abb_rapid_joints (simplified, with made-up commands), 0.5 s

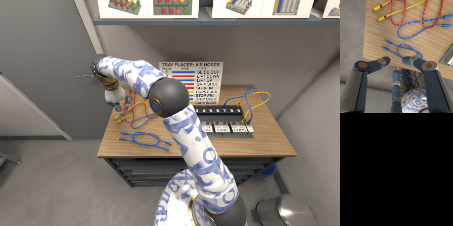R joints -36 41 14 63 -10 77 152, 471 394 216, 0 0 -100, -22 -98 0, 31, tips 0 -23 147, 20 12 146, -20 12 147. Torso joints 594. Base. Head 0 50. Camera 17 153 734, 64 0 -77, 0 -100 0
MoveAbsJ [-36.2,40.7,14.0,63.5,-9.6,76.8,151.7], v10, fine, tool0;
g_MoveTo 30.8;
Set_thumb [0.0,-23.2,146.9];
Set_index [20.3,11.8,146.4];
Set_middle [-20.2,11.9,146.9];
Set_torso [593.7];
Set_base [0.0,0.0,0.0];
Set_head [0.0,50.0];

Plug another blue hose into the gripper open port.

Set_index [20.4,11.7,146.4];
Set_middle [-20.4,11.9,146.8];
Set_base [0.0,11.4,0.0];
